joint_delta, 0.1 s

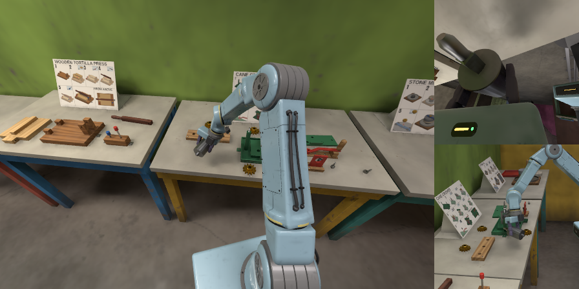R joints 13 40 20 103 -2 45 -152, 573 77 101, 0 32 -95, -69 -69 -23, 55. Torso joints 506. Base. Camera 19 166 696, 69 -16 -71, -22 -97 0

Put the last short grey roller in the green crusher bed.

R579442535601524367484490
